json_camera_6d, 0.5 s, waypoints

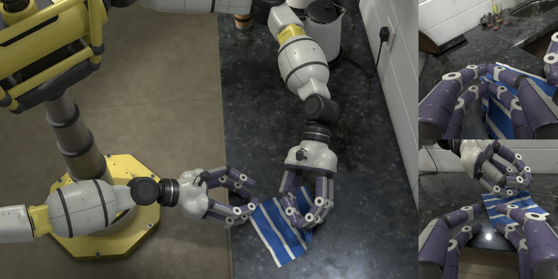R 119 181 1725, 93 10 35, 14 80 -58, 36, tips 30 -31 234, 29 31 234, -29 31 235, -29 -31 235. L 272 240 1637, -19 98 -11, -85 -10 52, 0, tips 29 7 235, 29 -12 236, -29 -12 235, -29 10 235. Camera 2420, -7 -58 -81
{"right": {"position": [0.119, 0.181, 1.725], "rotation": [0.338, -0.591, -0.733, 0.138, 0.801, -0.583], "gripper": 0.036, "thumb": [0.030, -0.031, 0.234], "index": [0.029, 0.031, 0.234], "middle": [-0.029, 0.031, 0.235], "ring": [-0.029, -0.031, 0.235]}, "left": {"position": [0.272, 0.240, 1.637], "rotation": [-0.499, -0.192, -0.845, -0.846, -0.104, 0.523], "gripper": 0.000, "thumb": [0.029, 0.007, 0.235], "index": [0.029, -0.012, 0.236], "middle": [-0.029, -0.012, 0.235], "ring": [-0.029, 0.010, 0.235]}}

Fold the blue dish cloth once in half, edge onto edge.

{"right": {"position": [0.120, 0.184, 1.728], "rotation": [0.340, -0.590, -0.732, 0.135, 0.801, -0.583], "gripper": 0.036, "thumb": [0.030, -0.031, 0.235], "index": [0.029, 0.031, 0.234], "middle": [-0.029, 0.030, 0.235], "ring": [-0.029, -0.032, 0.236]}, "left": {"position": [0.254, 0.232, 1.636], "rotation": [-0.755, -0.168, -0.634, -0.635, -0.054, 0.770], "gripper": 0.001, "thumb": [0.029, -0.018, 0.223], "index": [0.029, 0.023, 0.217], "middle": [-0.029, 0.022, 0.217], "ring": [-0.029, -0.024, 0.217]}}
